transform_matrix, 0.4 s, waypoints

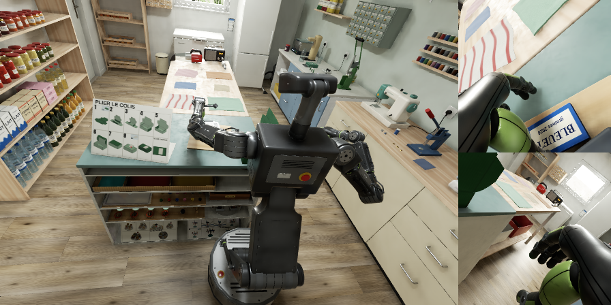R 392 -342 1013, 36 21 -91, 78 45 42, 47, tips 15 16 125, 21 77 125, 4 78 125, -12 78 121, -28 80 109. L 692 369 899, -1 0 -100, -100 -1 1, 93, tips 15 7 124, 24 -101 125, 6 -100 125, -10 -40 66, -21 -39 59. Base. Camera -618 347 1701, 77 -12 -63, -6 -99 12
right matrix: -0.501 0.785 0.364 0.392 0.865 0.454 0.212 -0.342 0.001 0.421 -0.907 1.013; gripper: 0.047; thumb: 0.015 0.016 0.125; index: 0.021 0.077 0.125; middle: 0.004 0.078 0.125; ring: -0.012 0.078 0.121; little: -0.028 0.080 0.109
left matrix: 0.011 -1.000 -0.014 0.692 -1.000 -0.011 0.004 0.369 -0.004 0.014 -1.000 0.899; gripper: 0.093; thumb: 0.015 0.007 0.124; index: 0.024 -0.101 0.125; middle: 0.006 -0.100 0.125; ring: -0.010 -0.040 0.066; little: -0.021 -0.039 0.059
base: 0.000 0.000 0.000

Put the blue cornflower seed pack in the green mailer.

right matrix: -0.501 0.785 0.365 0.392 0.865 0.454 0.212 -0.342 0.001 0.422 -0.907 1.013; thumb: 0.015 0.016 0.124; middle: 0.004 0.077 0.125
left matrix: 0.011 -1.000 -0.014 0.691 -1.000 -0.011 0.004 0.370 -0.004 0.014 -1.000 0.883; index: 0.024 -0.100 0.125; little: -0.021 -0.040 0.059
